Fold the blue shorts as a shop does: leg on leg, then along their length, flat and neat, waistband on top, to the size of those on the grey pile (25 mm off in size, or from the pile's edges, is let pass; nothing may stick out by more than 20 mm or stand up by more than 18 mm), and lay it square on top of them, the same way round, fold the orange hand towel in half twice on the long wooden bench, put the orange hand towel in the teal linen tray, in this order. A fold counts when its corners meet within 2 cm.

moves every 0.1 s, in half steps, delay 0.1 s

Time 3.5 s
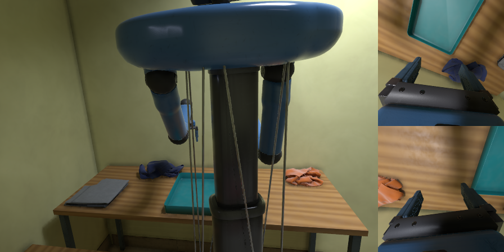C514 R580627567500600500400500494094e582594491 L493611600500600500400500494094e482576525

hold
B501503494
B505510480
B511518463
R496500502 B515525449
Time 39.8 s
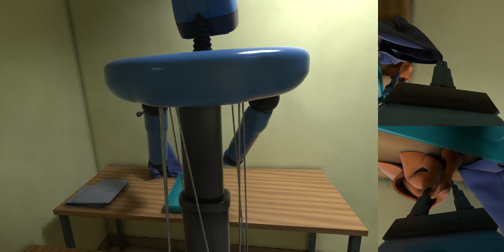C514 R501661630476567571405500468054e548605517 L444580626503558581510419558001e453611532

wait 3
R502494494 L500498497502500501500
R503486490 L500496497
R503476480502500501500 L498492499
R502466471506502502500 L500486500503500500500
R503458464506502502500 L500484500504500501500
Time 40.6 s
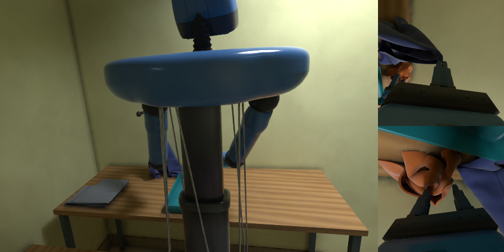C514 R502659628476567571405500468055e549608514 L444579625502558582511419557001e453610533

R502452461506502502500 L498480499504498501500
R505452458506502502500 L498476499504498501500
R506456457508502503500 L500474500504500501500
R503458457509502502500 L500470500506500499500
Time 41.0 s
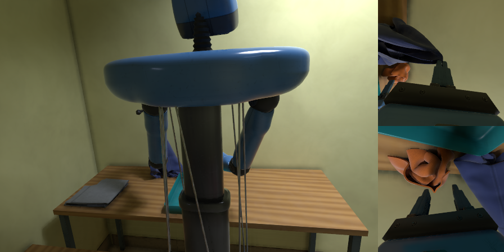C514 R503648619476563574405500470055e553613504 L443575626502555583510417555001e453610534

R502458456509504502500 L501466498506500499500
R499458456510504503500 L501460498507500501500
R495460458510506503500 L500456500510500500500
R482464458510506503500 L501452498513500500500
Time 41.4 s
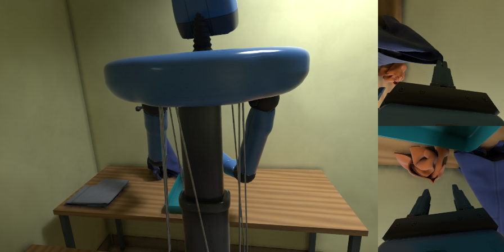C514 R503639609477557579404500472055e556617494 L444568626502552586510415551001e452608538

R472468458510506503500 L501452498513500500500
R464472462512506501500 L500452500511500499500
R457474464509506502500 L500452500510500500500
R453478466509506502500 L501454498510500500500
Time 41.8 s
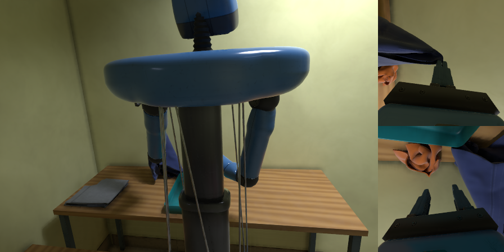C514 R498632600480550584403500477055e557618488 L444558626502544590510411544001e451605542

R452482470509506502500 L502454497510500500500
R460488476506504502500 L502454497510500500500
R480494490 L504456498510500500500
L504474498
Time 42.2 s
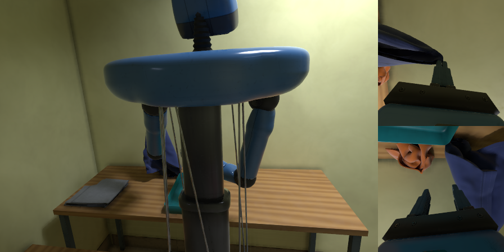C514 R488628594483545588402500481055e554618487 L444548625502538593510408538001e449601546

R500498500 L503490500
hold
hold
hold
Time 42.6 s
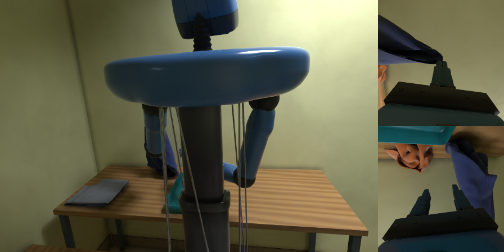C514 R487628593483545588402500481055e553618487 L445545626502536593510407536001e449600548

hold
hold
hold
hold
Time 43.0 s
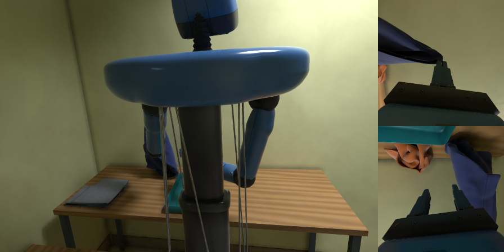C514 R487628593483545588402500481055e553618487 L444545626502536593510407535001e449600548

hold
hold
hold
hold
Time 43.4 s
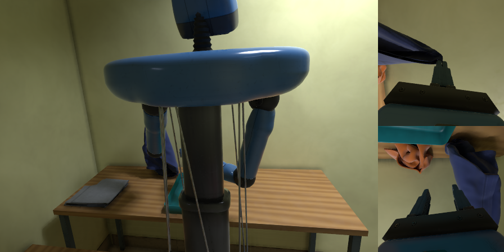C514 R487628593483545588402500481055e553618487 L444545626502536593510407535001e449600548

hold
hold
hold
hold
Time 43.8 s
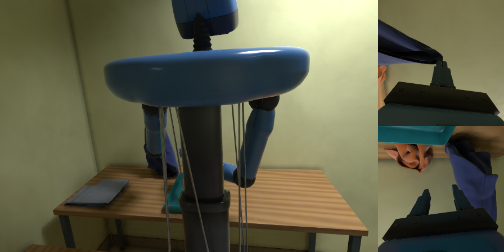C514 R487628593483545588402500481055e553618487 L444545626502536593510407535001e449600548

hold
hold
hold
hold
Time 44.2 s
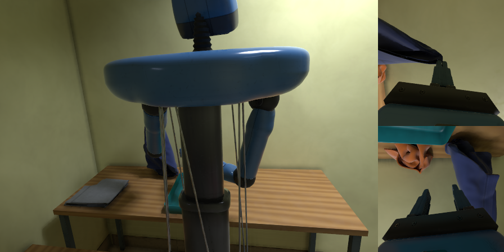C514 R487628593483545588402500481055e553618487 L444545626502536593510407535001e449600548

hold
hold
hold
hold
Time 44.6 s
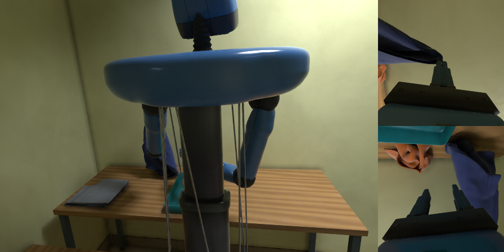C514 R487628593483545588402500481055e553618487 L444545626502536593510407535001e449600548

hold
hold
hold
hold
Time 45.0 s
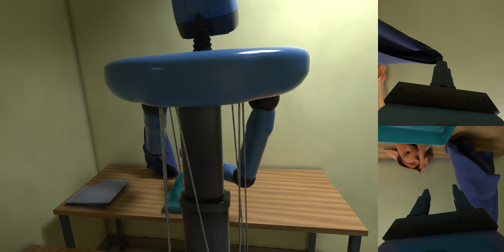C514 R487628593483545588402500481055e553618487 L444545626502536593510407535001e449600548

hold
hold
hold
hold
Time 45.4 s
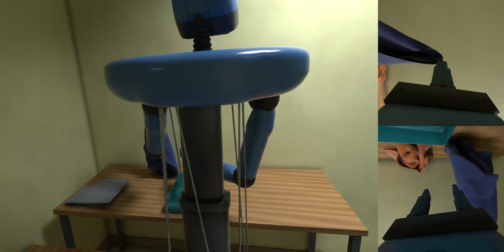C514 R487628593483545588402500481055e553618487 L444545626502536593510407535001e449600548

hold
hold
hold
hold
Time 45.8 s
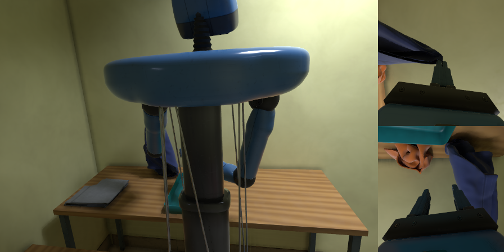C514 R487628593483545588402500481055e553618487 L444545626502536593510407535001e449600548

R501496498 L500494497
R501486498e501486498 L500484497e499484502
R500472500e500470500 L501470498e500470500
R500458500e500460500 L501458498e500458503
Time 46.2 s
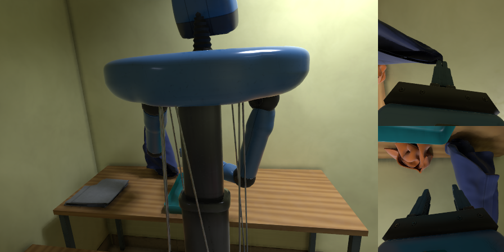C514 R487627593483545588402500481055e553617487 L444543625502536593510407536001e449599548

R501448498e499460502 L501448498e497452510
R501452498e500460500 L501450498e498454509
R500460500e500460500 L501458498e499458502
R500462500e500460500 L500462500e500462497
